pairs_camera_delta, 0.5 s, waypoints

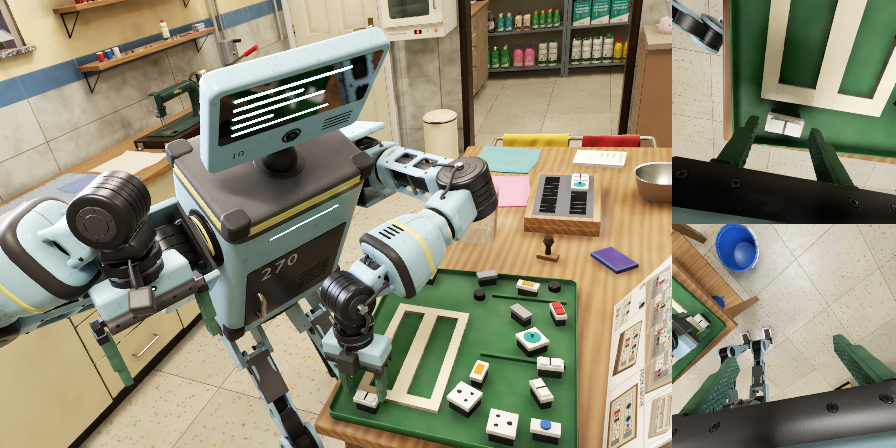R -218 164 656, 16 86 48, -77 41 -49, 110. L 52 299 910, 16 87 47, 87 11 -48, 58. Base. Camera 757, -16 -86 -48

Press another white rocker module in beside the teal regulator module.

R: position x=+0 y=+0 z=+0 | L: position x=+3 y=+15 z=+8 rotation rx=-0.1 ry=+0.0 rz=+0.0 | base forward=+0 left=+0 turn_left=+0.0
